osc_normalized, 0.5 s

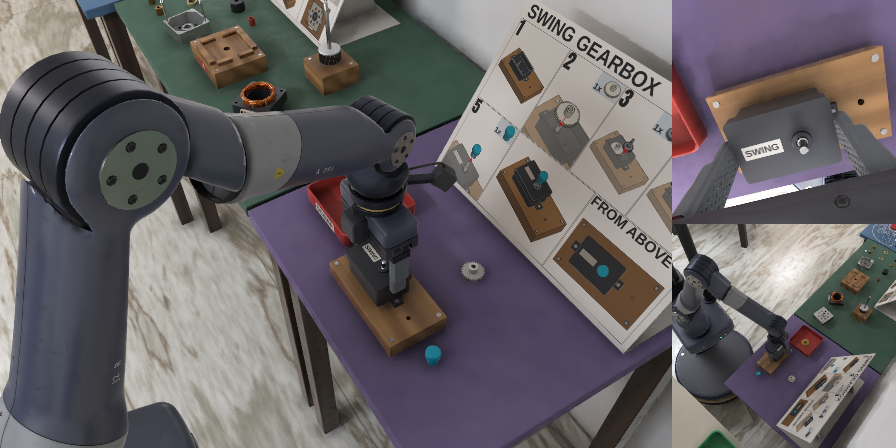R 471 233 889, 0 0 -100, 20 -98 0, 81. Camera 296 -266 1564, 15 65 -75, 95 -30 -7

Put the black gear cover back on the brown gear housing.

[-0.001, 0.002, -0.028, 0.000, 0.000, 0.000, -0.29]
